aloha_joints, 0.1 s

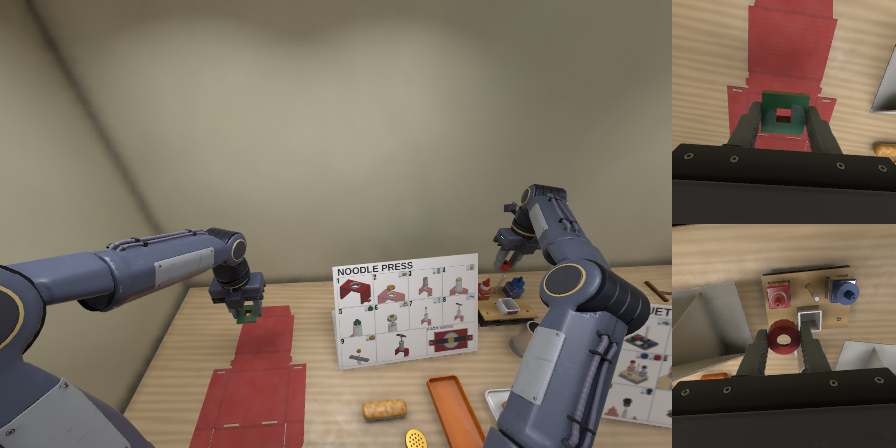R joints 28 48 10 33 -26 91 -27, 568 -520 214, -1 1 -100, 4 -100 -1, 34. L joints -6 17 0 106 -23 61 23, 422 219 199, 0 0 -100, 9 -100 0, 47. Torso joints 595. Base. Camera 61 -2 744, 80 -1 -60, -1 -100 0
[-0.108, 0.295, -0.008, 1.849, -0.395, 1.066, 0.393, 0.43, 0.495, 0.846, 0.171, 0.577, -0.446, 1.591, -0.472, 0.31, 0.595, 0.000, 0.000, 0.000]

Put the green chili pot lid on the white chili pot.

[-0.108, 0.294, -0.008, 1.850, -0.395, 1.067, 0.393, 0.34, 0.520, 0.894, 0.165, 0.611, -0.447, 1.495, -0.479, 0.00, 0.595, 0.000, 0.000, 0.000]
